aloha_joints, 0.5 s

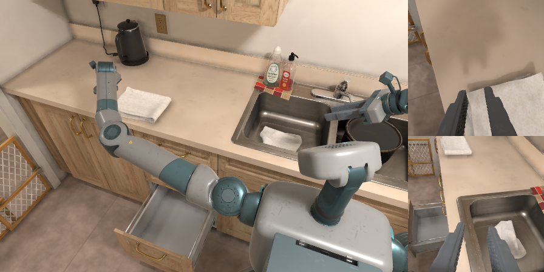R joints 132 43 -92 128 -67 44 22, 445 16 1207, 26 72 -64, 94 -34 0, 36. L joints 121 86 -106 53 72 -74 48, 466 984 992, 30 42 -86, 95 -20 23, 28. Torso joints 604. Camera -374 130 1834, 65 28 -71, 38 -93 -2
[2.111, 1.495, -1.853, 0.928, 1.255, -1.288, 0.839, 0.22, 2.298, 0.745, -1.611, 2.235, -1.169, 0.761, 0.387, 0.28, 0.604]

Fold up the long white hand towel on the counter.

[2.031, 1.466, -1.863, 0.874, 1.273, -1.250, 1.127, 0.22, 2.298, 0.745, -1.611, 2.235, -1.169, 0.761, 0.387, 0.28, 0.604]
